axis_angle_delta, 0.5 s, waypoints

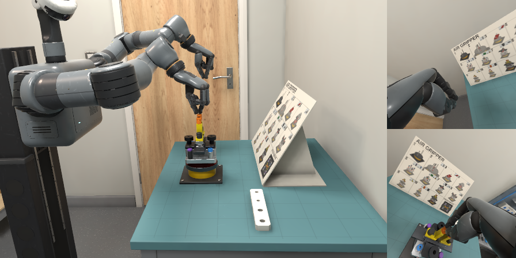R 501 6 229, 1 0 -100, 98 -18 1, 0, tips 16 39 123, 24 50 125, 6 44 74, -13 41 66. L 513 294 304, 0 0 -100, -94 -34 -1, 0, tips 13 -39 122, 24 -48 124, 6 -44 69, -13 -41 61. Base. Camera 584 -1019 467, -10 95 -28, 99 8 -6

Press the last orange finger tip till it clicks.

right position: 0.0 0.0 -1.4; rotation: -0.23 0.92 0.32 0.1; gripper: 0.0; thumb: 0.1 0.6 -0.1; index: -0.1 -0.5 -0.1; middle: 0.0 0.0 -0.3; ring: 0.0 0.0 -0.3
left position: 0.0 0.0 0.0; thumb: 0.1 -0.2 0.0; index: 0.0 -0.2 0.0; middle: 0.0 0.0 0.1; ring: 0.0 0.0 0.1
base: 0.0 0.0 0.0
